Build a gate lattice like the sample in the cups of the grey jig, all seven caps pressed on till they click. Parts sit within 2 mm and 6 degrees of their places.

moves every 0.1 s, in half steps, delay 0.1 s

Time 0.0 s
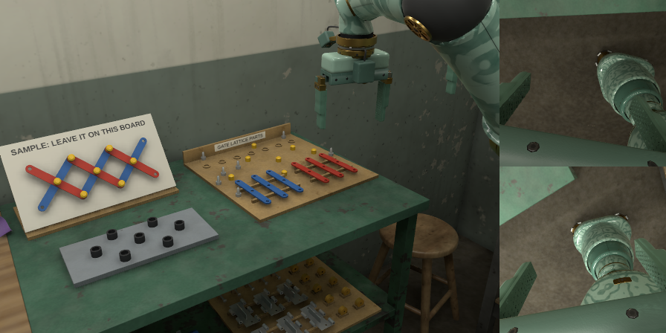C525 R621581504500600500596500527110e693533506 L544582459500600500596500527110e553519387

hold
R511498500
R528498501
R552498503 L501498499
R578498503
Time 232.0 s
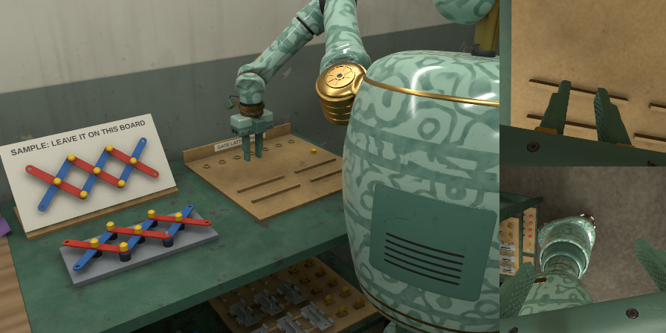C525 R675581474500600500582500443110e715539415 L500641554500600500583500555027e553537550

L575500570
L573498568
L575498570
L575498570
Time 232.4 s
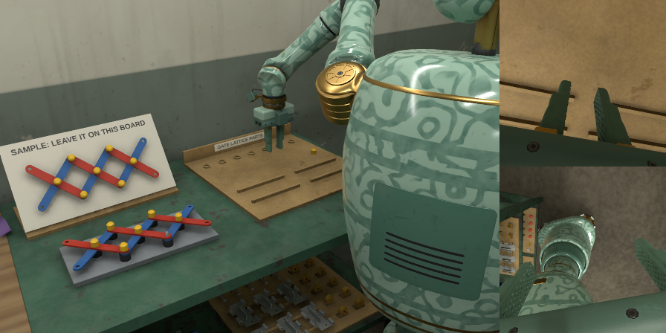C525 R675581474500600500582500443110e715539415 L515641569500600500583500555027e566539548

L573500571e537516492
L573500571
L573500568
L575502567
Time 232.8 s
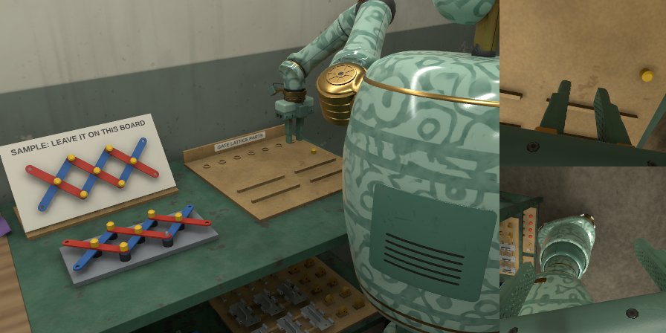C525 R675581474500600500582500443110e715539415 L531641584500600500583500555027e575543546

L567516561e517532506
L555534552
L532552533
L511560512
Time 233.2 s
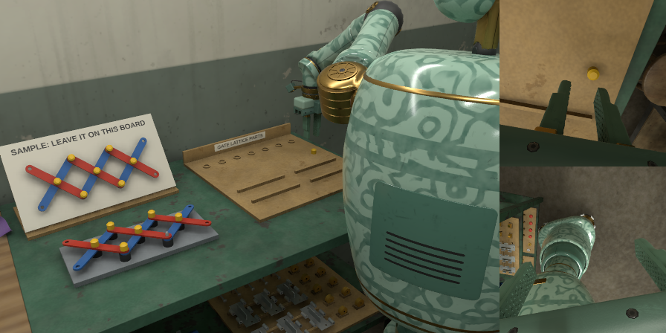C525 R675581474500600500582500443110e715539415 L545644597500600500584500555027e579550547

L500550503
L499536499
L499526499
L500520500e507522502
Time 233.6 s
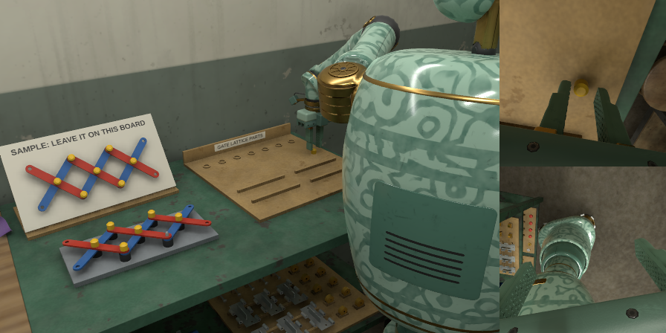C525 R675581474500600500582500443110e715539415 L547655599501600500584499555027e579558550

hold
hold
hold
hold
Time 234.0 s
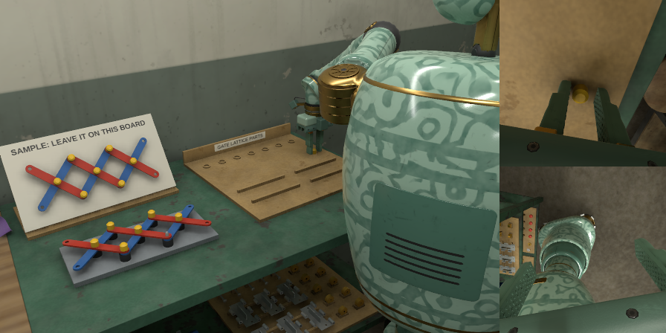C525 R676581475500600500582500443110e715539415 L547657599501600500584499555027e579561550

L497500497500500500473
hold
hold
hold
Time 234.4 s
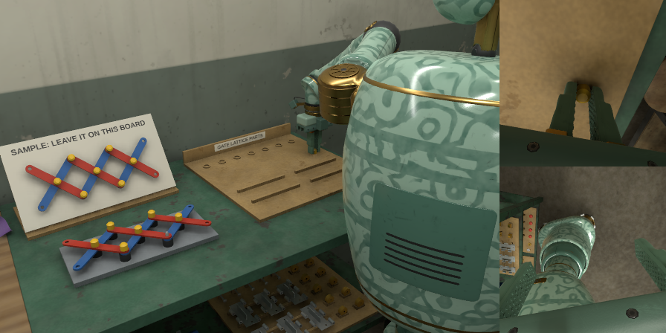C525 R675581474500600500582500443110e715539415 L546657599501600500584499555015e579560550

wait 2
L499490499
L499476499
L499456499
L494442494
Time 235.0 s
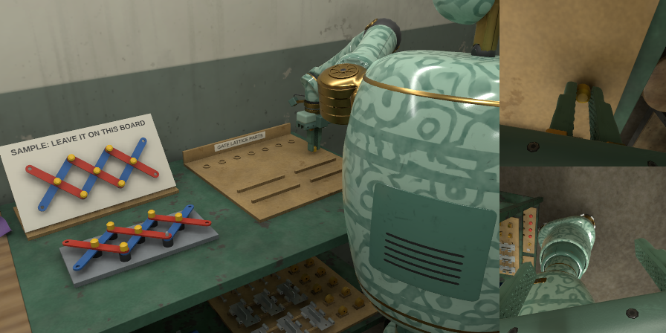C525 R675581475500600500582500443110e715539415 L546654599501600501583499555015e580559549

L479436475
L461442454
L448462434
L438482421e489462491
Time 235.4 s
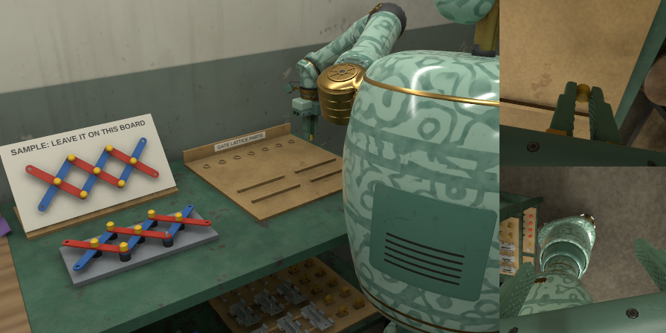C525 R675581474500600500582500443110e715539415 L541642592501600501584499555015e581550546

L434496416
L431498416499500501500
L433500415e472478502
L435498415
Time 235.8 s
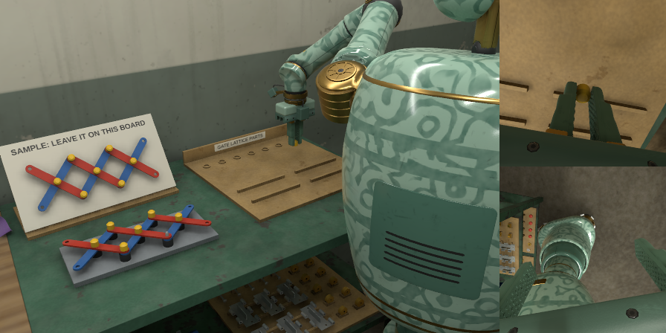C525 R675581474500600500582500443110e715539415 L527641575501600501584499555015e578543545

L435498415
L434498416
L433500415
L434500416
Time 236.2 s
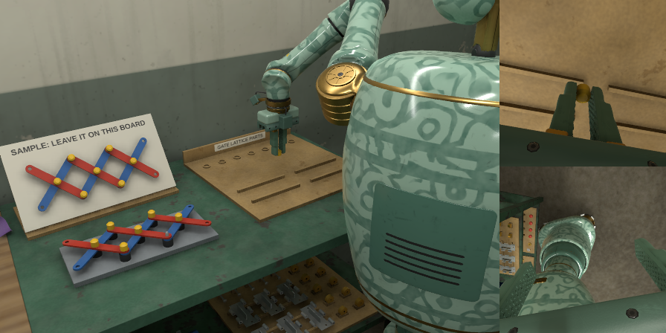C525 R675581474500600500582500443110e715539415 L514641558501600501584499555015e569539547

L435502415
L435502415
L434500416
L435500418e418506512
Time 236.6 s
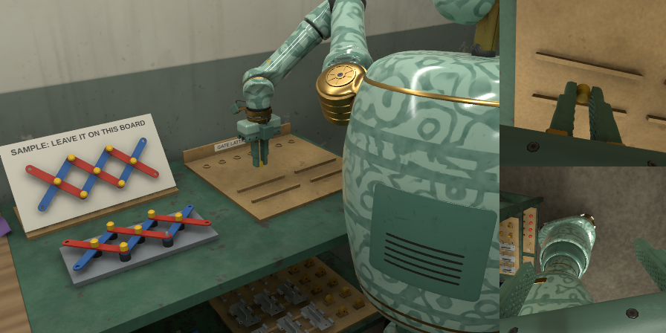C525 R675581474500600500582500443110e715539415 L501641540501600501584499555015e557539550

L434500416
L434498416
L434498416
L435498418
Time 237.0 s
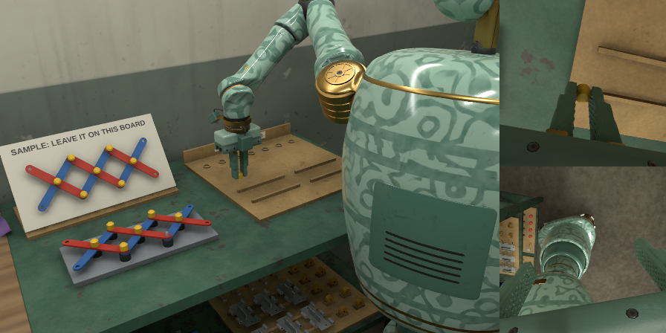C525 R675581474500600500582500443110e715539415 L487641523501600501584499555015e539541552

L434500416
L433500415
L434500416
L434500416
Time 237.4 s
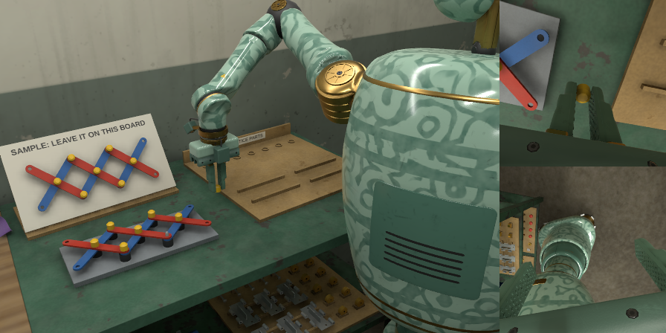C525 R675581474500600500582500443110e715539415 L474641505501600501584499555015e519547550

L437500417
L434498416
L434498419
L437500422
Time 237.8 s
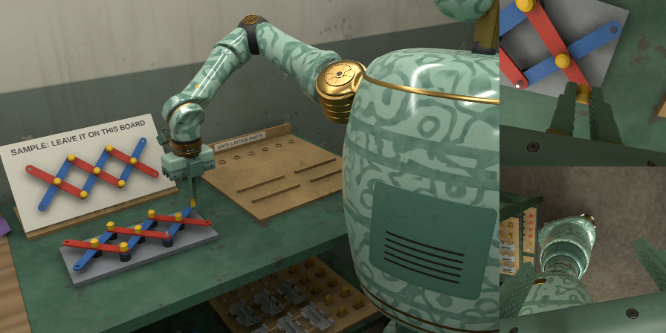C525 R675581474500600500582500443110e715539415 L460641488501600500584499555015e500554542

L444508429
L456516442
L474522467
L489526486
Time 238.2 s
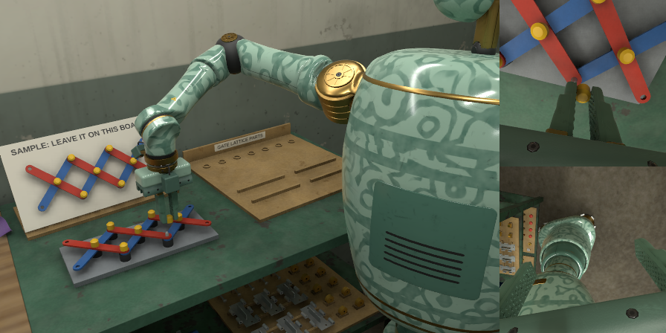C525 R675581474500600500582500443110e715539415 L450643474501600500584499555015e487563533

L497522497
L500514500
L500506500
L500502500
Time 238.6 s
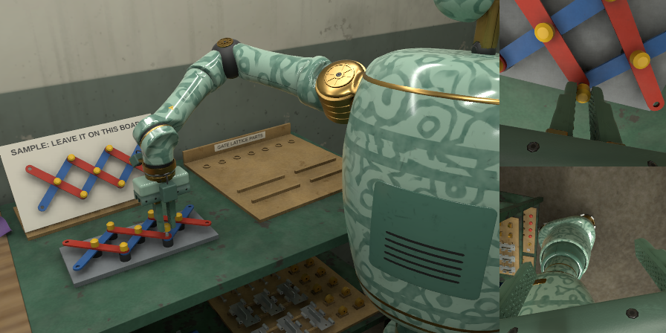C525 R675581474500600500582500443110e715539415 L449647474500600500584500555015e485565531

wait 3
L500502497
hold
L500504497
L500506500
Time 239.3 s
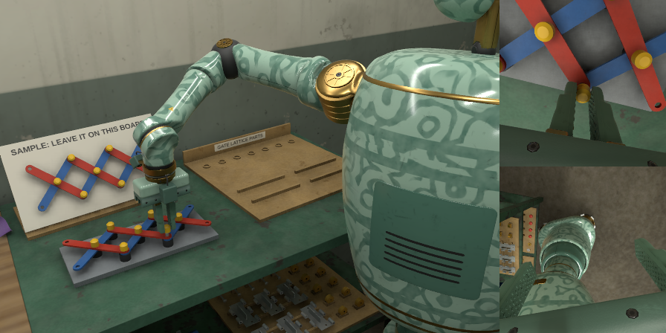C525 R675581474500600500582500443110e715539415 L449647473500600500584500555015e485566530

L500508500
L500508500
L500508500
L500508500
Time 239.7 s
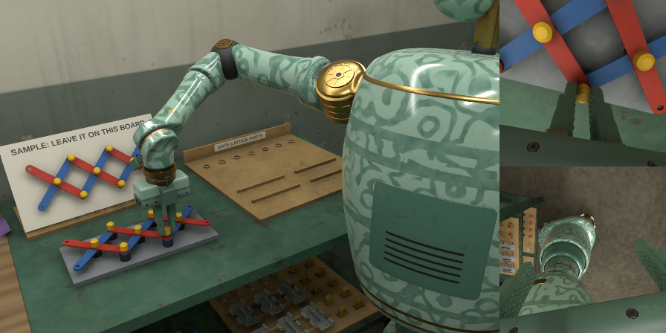C525 R675581474500600500582500443110e715539415 L449649473500600500584500555015e484566530

L500510500
L500510500
L500510500
L500514500
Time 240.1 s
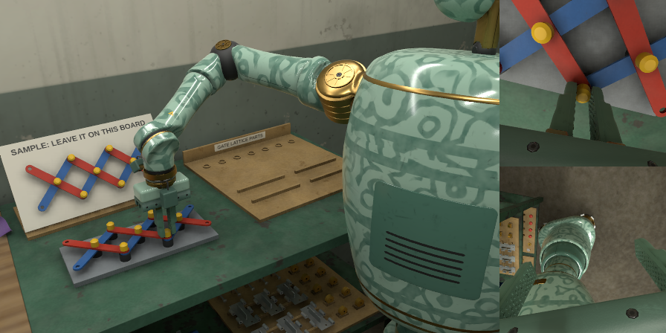C525 R676581474500600500582500443110e715539415 L449650473500600500584500555015e484566530

L500516500
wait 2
L500512500
L500506500
L500502500
L500498500
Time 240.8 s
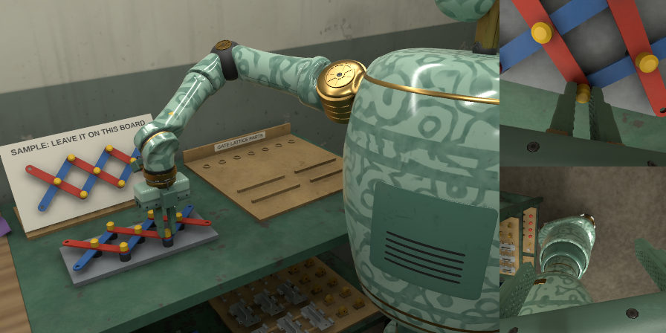C525 R676581474500600500582500443110e715539415 L449650473500600500584500555015e484566530

L500496500
L500494500
L500494500
hold
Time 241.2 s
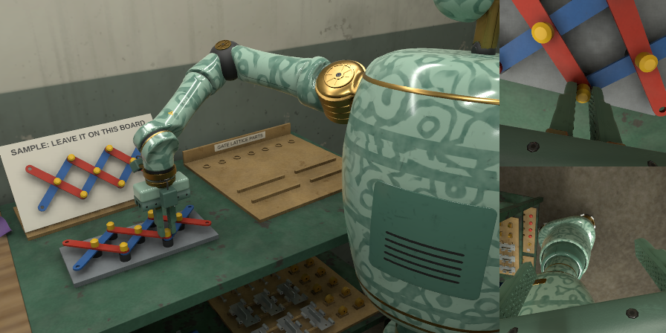C525 R675581474500600500582500443110e715539415 L449650473500600500584500555015e484566530

hold
L500500500
L500502500
hold
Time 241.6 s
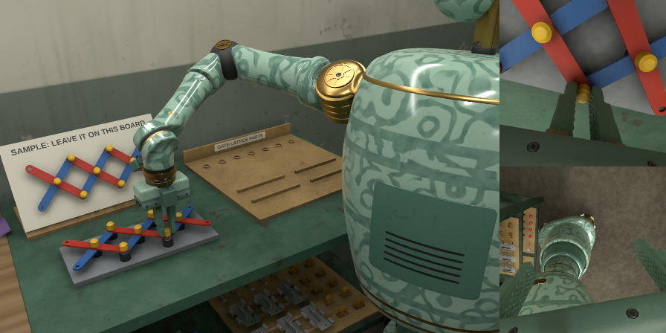C525 R675581474500600500582500443110e715539415 L449650473500600500584500555015e484566530

hold
hold
L500500500500500500514
L500500500500500500512
hold
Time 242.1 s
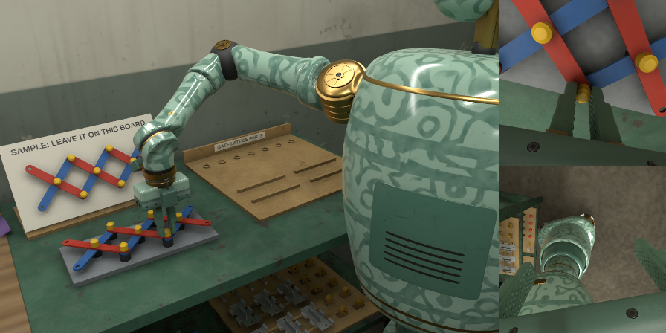C525 R675581474500600500582500443110e715539415 L449650473500600500584500555017e484566530

hold
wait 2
L501490499500500500540
L501476499500500500540
L501458501500500500540
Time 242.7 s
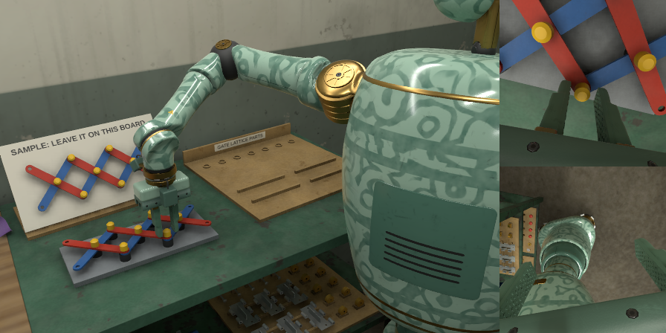C525 R675581474500600500582500443110e715539415 L449648473500600500584500555058e485566530

L505444509500500500540
L521438527500500500540
L537440550501500499513
L551454570
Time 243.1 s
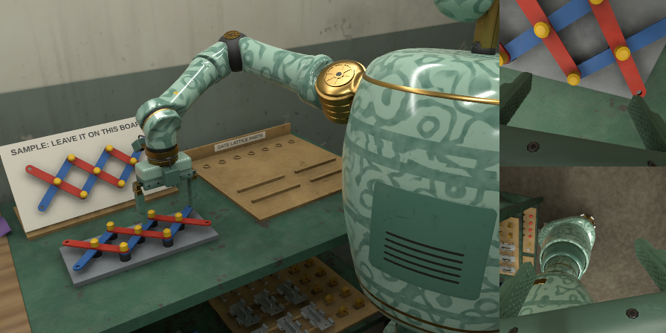C525 R675581474500600500582500443110e715539415 L452637477500600500584500555110e488562534

L558468581
L559476585
L559478585
L560480586
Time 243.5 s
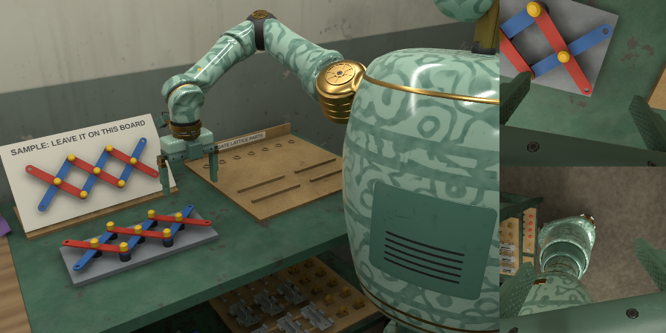C525 R675581474500600500582500443110e715539415 L463631494500600500584500555110e505552545

L560480586
L556478585
L555478580
L548482570
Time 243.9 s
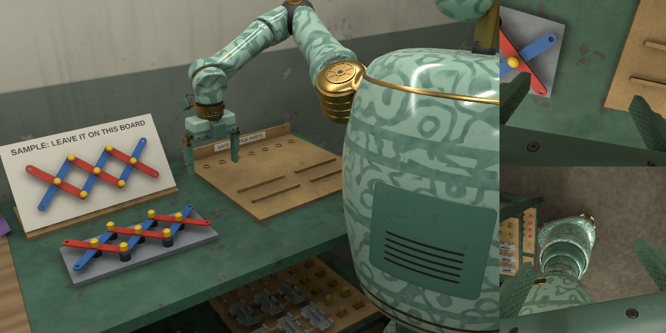C525 R675581474500600500582500443110e715539415 L477625514500600500584500555110e532544552

L541486558
L527490540
L518494524
L508498512
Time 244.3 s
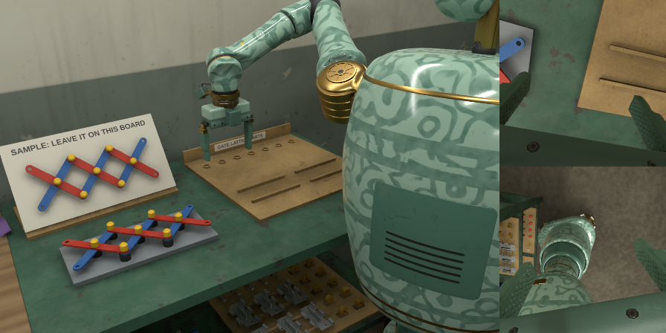C525 R675581474500600500582500443110e715539415 L483623522500600500584500555110e542542552

hold
L500498500
hold
hold
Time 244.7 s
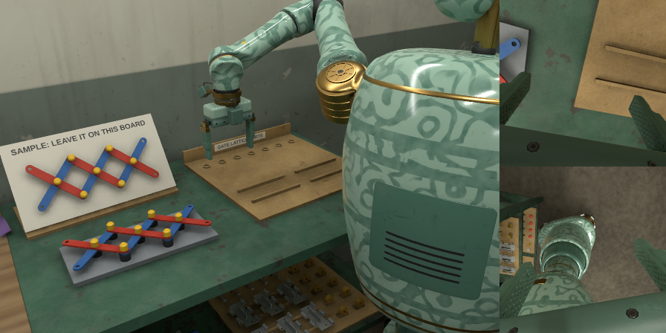C525 R675581474500600500582500443110e715539415 L483623523501600500584499555110e544541552

hold
hold
hold
hold
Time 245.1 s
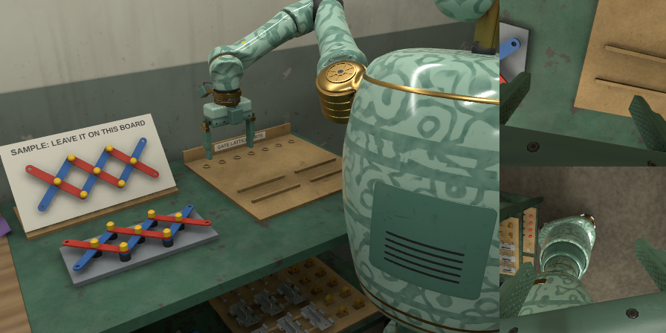C525 R675581474500600500582500443110e715539415 L483623523501600501584499555110e544541552

hold
hold
hold
